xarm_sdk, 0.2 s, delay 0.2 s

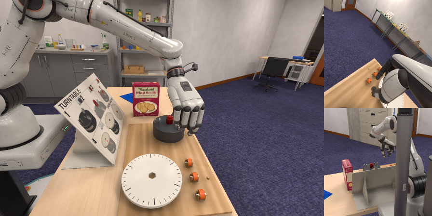R 727 -90 892, 0 1 -100, 32 -95 -1, 15, tips 22 40 175, 22 90 177, 9 62 102, -14 57 91, -30 56 83. Base. Camera 561 -543 1208, 13 89 -45, 99 -12 5
arm.set_servo_cartesian([727.0, -90.1, 891.5, -179.6, 0.1, 18.6])
arm.set_gripper_position(91)
arm.move_thumb(21.6, 40.0, 175.4)
arm.move_index(22.2, 90.2, 176.9)
arm.move_middle(9.1, 61.7, 102.3)
arm.move_ring(-14.2, 57.5, 91.4)
arm.move_little(-30.5, 56.1, 82.7)
base.move(0.0, 0.0, 0.0)

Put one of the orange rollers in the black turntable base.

arm.set_servo_cartesian([736.8, -127.7, 884.0, -180.0, -0.1, 8.2])
arm.set_gripper_position(118)
arm.move_thumb(21.5, 37.5, 176.3)
arm.move_index(21.1, 95.2, 177.9)
arm.move_middle(9.0, 61.9, 104.9)
arm.move_ring(-13.9, 57.0, 93.4)
arm.move_little(-30.3, 55.1, 84.3)
base.move(0.1, -0.2, 0.0)
